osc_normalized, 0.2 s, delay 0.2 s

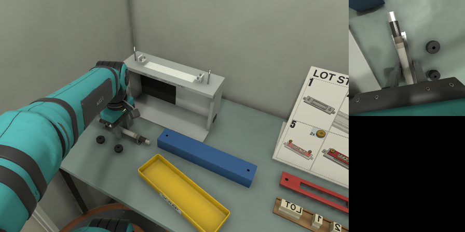R 351 87 18, 0 0 -100, -99 15 0, 34. Camera -112 -262 627, 68 24 -69, 34 -94 2

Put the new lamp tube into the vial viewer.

[-0.001, 0.000, 0.098, 0.000, 0.000, 0.000, 0.39]
